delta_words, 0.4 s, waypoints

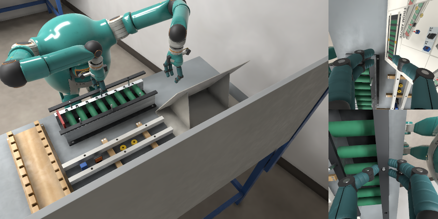R -260 861 876, -3 100 5, -56 -6 83, 13, tips 0 -15 144, 12 15 146, -12 15 146. L 83 801 915, 0 100 1, 55 1 -84, 35, tips 0 27 145, 12 -25 147, -12 -26 147. Base. Camera 984, 4 75 66, 100 -5 0

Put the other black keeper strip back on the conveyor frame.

R down 37 close 13t500521490i500481492m500481492 L close 1t500500500i500500500m500500500 B500500500
